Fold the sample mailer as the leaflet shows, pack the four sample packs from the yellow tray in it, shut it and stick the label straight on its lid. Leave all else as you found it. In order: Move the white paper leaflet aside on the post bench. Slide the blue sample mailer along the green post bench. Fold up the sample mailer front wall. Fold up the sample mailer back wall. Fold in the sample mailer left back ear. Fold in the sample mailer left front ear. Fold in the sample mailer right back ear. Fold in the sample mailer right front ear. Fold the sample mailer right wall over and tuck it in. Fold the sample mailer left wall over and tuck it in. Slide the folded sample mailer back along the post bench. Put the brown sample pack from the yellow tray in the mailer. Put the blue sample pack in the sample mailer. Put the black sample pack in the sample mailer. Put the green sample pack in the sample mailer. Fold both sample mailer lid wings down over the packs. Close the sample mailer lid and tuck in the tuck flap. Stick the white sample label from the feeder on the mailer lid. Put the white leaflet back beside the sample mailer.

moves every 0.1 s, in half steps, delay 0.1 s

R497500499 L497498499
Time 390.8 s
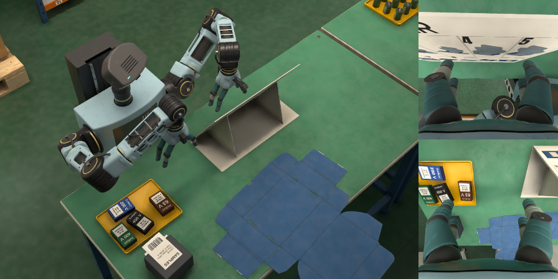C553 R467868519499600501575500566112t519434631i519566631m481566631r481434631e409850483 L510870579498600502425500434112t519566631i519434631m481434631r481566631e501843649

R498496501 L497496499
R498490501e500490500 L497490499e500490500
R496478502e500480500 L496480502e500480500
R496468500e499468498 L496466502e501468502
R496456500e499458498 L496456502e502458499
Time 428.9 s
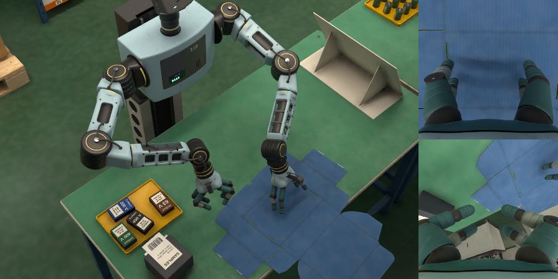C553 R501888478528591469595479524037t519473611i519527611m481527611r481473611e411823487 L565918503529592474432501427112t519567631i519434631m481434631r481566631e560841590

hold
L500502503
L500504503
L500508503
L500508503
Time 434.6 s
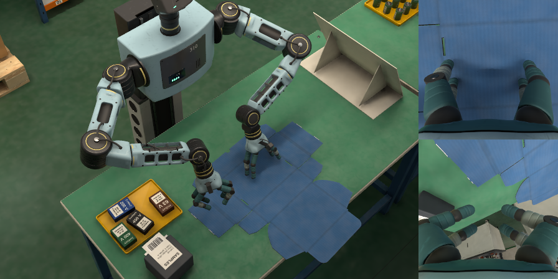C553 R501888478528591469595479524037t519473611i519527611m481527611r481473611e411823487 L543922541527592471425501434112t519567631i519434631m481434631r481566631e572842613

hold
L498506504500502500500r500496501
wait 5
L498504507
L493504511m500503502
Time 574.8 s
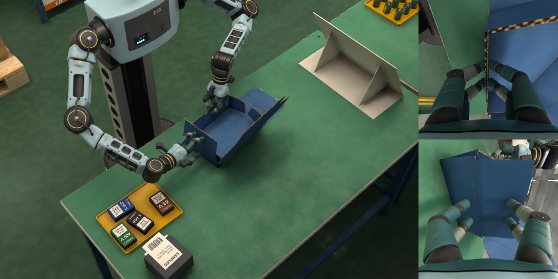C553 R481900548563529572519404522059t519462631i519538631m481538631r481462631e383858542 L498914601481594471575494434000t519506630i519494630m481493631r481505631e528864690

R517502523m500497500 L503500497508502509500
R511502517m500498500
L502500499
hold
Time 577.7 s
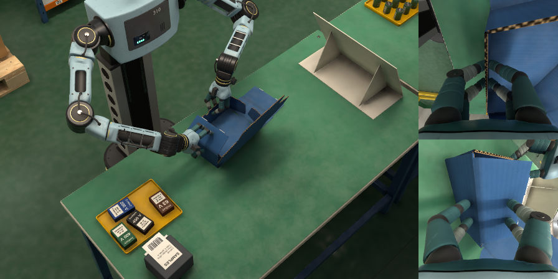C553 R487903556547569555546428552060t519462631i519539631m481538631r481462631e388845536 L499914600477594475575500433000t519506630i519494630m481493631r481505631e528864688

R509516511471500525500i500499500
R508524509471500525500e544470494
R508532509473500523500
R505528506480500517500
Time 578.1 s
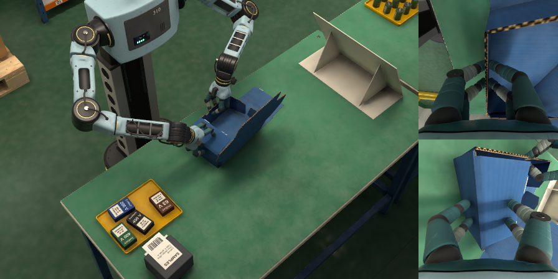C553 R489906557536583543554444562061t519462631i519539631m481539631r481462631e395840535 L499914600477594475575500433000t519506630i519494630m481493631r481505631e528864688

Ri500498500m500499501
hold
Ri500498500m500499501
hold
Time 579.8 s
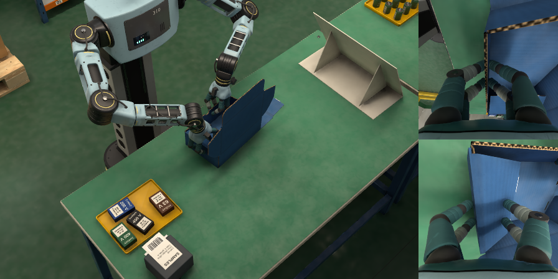C553 R490911558514598517564478573046t519468630i519531630m481531630r481469630e409834537 L499914600477594475575500433000t519506630i519493630m481493631r481505631e528864688

R500482500
hold
Rt500507500i500494500m500494500r500509499
L498508501
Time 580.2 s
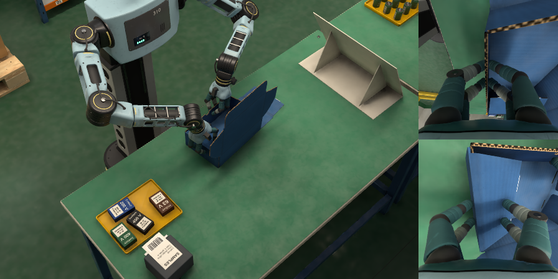C553 R490908558519596522563471572046t519468630i519531631m481530630r481468631e406835536 L499914600477594475575500433000t519506630i519493630m481493631r481505631e529864688

Rr500509499
Rt500504500i500497500m500498500r500507499 L498506501
Rt500502500i500499500m500501500r500504500
Rt500501500i500501500m500502500r500503500
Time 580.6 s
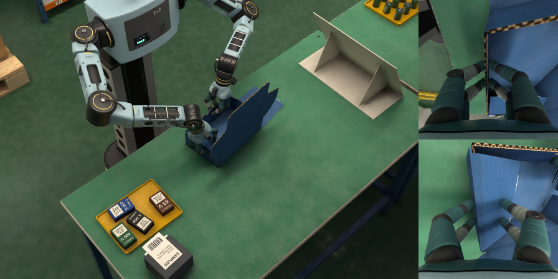C553 R490908558519596522563471572042t519470631i519528631m481528631r481469631e406835536 L499914600477594475575500433000t519506630i519493630m481493631r481505631e529864688

R500502503497500503500t500500499i500502500m500503500r500502500
R497506503492500506500i500503500r500501500
R497510503488498510500
R497512503486498515500
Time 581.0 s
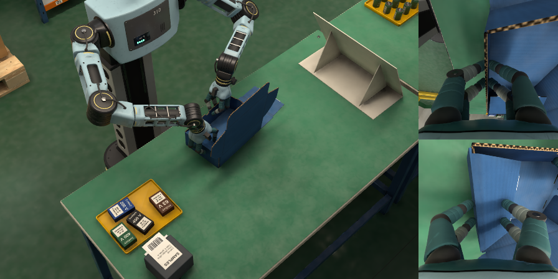C553 R490909558516597519564475573045t519469630i519530631m481530631r481469631e408834537 L499914600477594475575500433000t519506630i519493630m481493631r481505631e528864688

R497514503485498516500t500500501
R498514501483500514500
R498516501485500513500t500498501i500502501m500503501r500497500
R498516501486500512500t500498500i500503501
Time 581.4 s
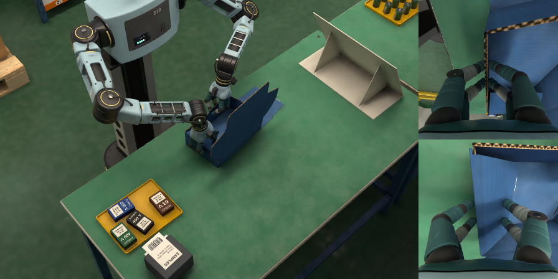C553 R489911558508599510565487575046t519469631i519531631m481531631r481469631e413834539 L499914600477594475575500433000t519506630i519493630m481493631r481505631e528864688

R499516498488500510500
R499514498489500509500m500502500r500499500
R497514497492500506500i500501500
R493512495494500505500
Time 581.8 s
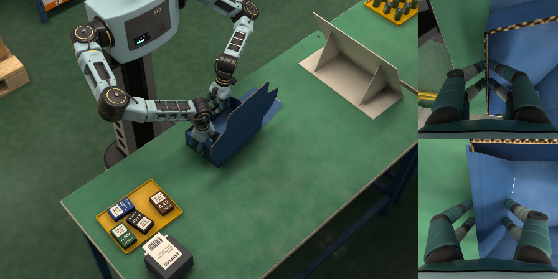C553 R489914558502600504565495575051t519467631i519534631m481534631r481467631e417834540 L499914600477594474575500433000t519506630i519493630m481493631r481505631e528864688

R492512494495500504500
R489512493i500499500m500499500
R490510495497500503500
Ri500498499m500498500
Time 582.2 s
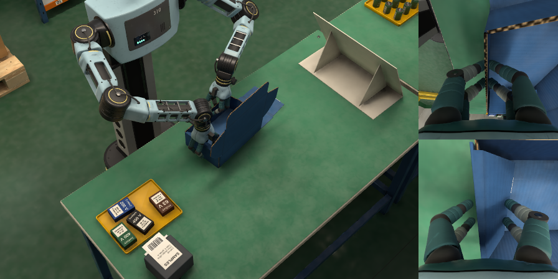C553 R488915557501600502566498575051t519467631i519535631m481535631r481467631e417834540 L499914600477594474575500433000t519506630i519493630m481493631r481505631e528864688

Ri500497499
hold
Ri500497500m500497500
Ri500497500
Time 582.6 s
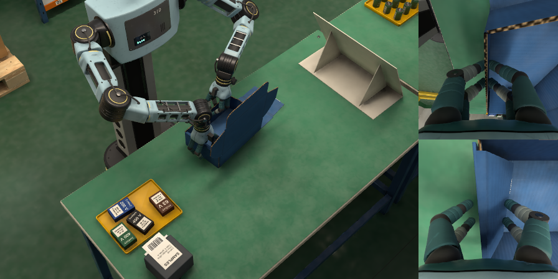C553 R488916556500600502566499575051t519467631i519534631m481534631r481467631e417834540 L499914600477594474575500433000t519506630i519493630m481493631r481505631e528864688

Rt500505500i500499500m500499500r500505500
R497504497i500500501m500501500e504496502
R497508497498500501500t500505500r500505500
R496510495t500505500r500505500
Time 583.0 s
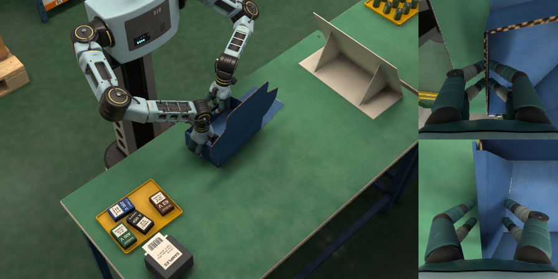C553 R488916556500600502566499575047t519472631i519535631m481535631r481471631e417834541 L499914600477594475575500433000t519506630i519493630m481493631r481505631e528864688

R495510497497500503500t500505500r500505500
R495508497t500505500i500499500r500505500
Rt500505500r500505500 L498506501
Rt500505500r500505500
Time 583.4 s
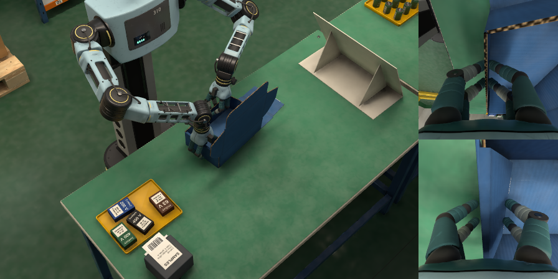C553 R487917556499600501566500575042t519477631i519535632m481535631r481476631e417834541 L499914600477594475575500433000t519506630i519493630m481493631r481505631e528864688

Rt500505500r500505500
Rt500505500r500505500
Rt500505500i500500499r500505500
Rt500505500r500505500
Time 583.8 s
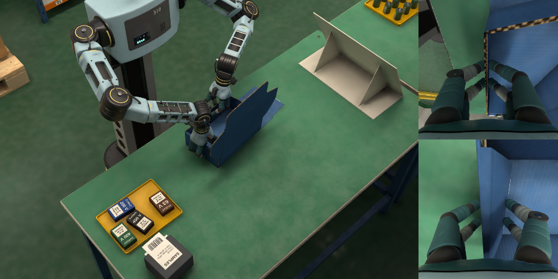C553 R487918556499600501566500575036t519484631i519536631m481535631r481482631e417834541 L499914600477594474575500433000t519506630i519493630m481493631r481505631e528864688

Rt500505500r500505500
Rt500505500r500505500
Rt500499500r500505500
Rt500499500r500506500
Rt500508497i500487499m500487499r500511496
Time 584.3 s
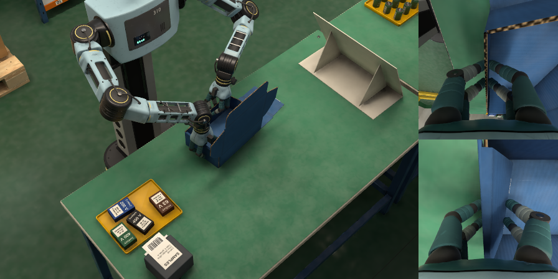C553 R487918555499600501566500575034t519486631i519536631m481536631r481487632e417834541 L499914600477594475575500433000t519506630i519493630m481493631r481505631e528864688

Rt500519492i500471494m500471493r500525486
Rt500526485i500458485m500458484r500537474
Rt500524485r500535473
Ri500469487m500469486r500534475
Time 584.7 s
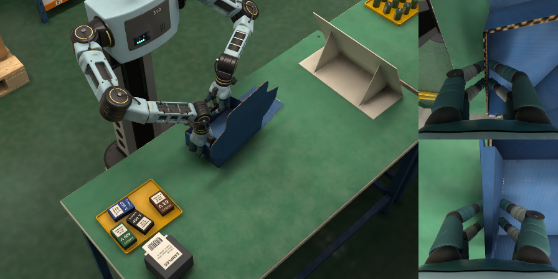C553 R487918554498600500566501575003t518496627i519515627m481516627r481497627e417834541 L499914601477594475575500434000t519505630i519493630m481493630r481505631e529864688

Rt500521489i500478490m500477489r500530479 Lt500478485i500535473m500536473r500464472
hold
Ri500478489
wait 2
R505498512t500518488i500478489m500477489r500527480
R506498513t500509495i500490496m500489496r500513492
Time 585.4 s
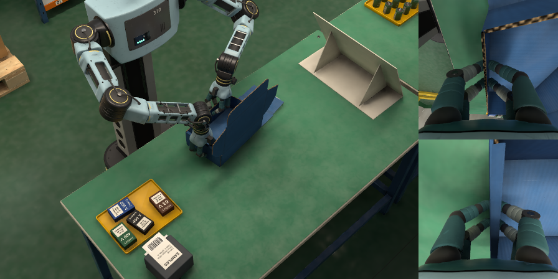C553 R487918554498600500566501575003t518497628i519517628m481517628r481498628e417834541 L499914601477594475575501434000t519505629i519493630m481493631r481505631e528864689

Rt500499500i500501500m500501500r500499500
R506496513t500498500i500503500m500503500r500498500
R505490512t500497500i500505501m500505501r500497500
R502484509t500483500i500515502m500515502r500483500
